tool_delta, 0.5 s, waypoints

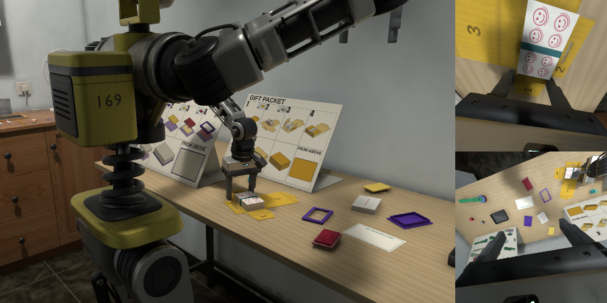R 306 -8 893, 0 100 0, -62 0 79, 110. L 35 448 1117, -5 99 11, -91 0 -40, 65. Base. Camera 461, 0 27 96, 100 1 0

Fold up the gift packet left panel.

R500500499 L503500496500474500498 B500500500
